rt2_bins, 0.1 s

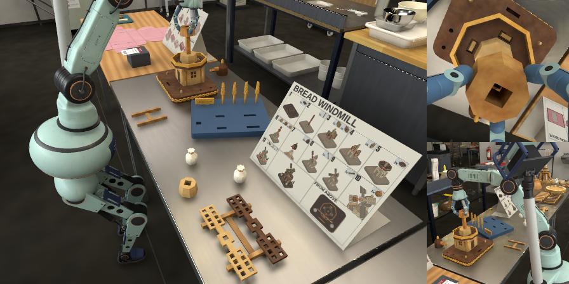R 449 217 283, -15 -4 -99, -18 98 -1, 59, tips 0 -37 147, 33 19 146, -34 18 146. Base. Camera 229 -1127 690, 19 77 -61, 97 -24 0

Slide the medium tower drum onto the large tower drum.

0 128 128 126 128 128 128 175 128 128 128 128 128 128 128 128 128 128 128 128
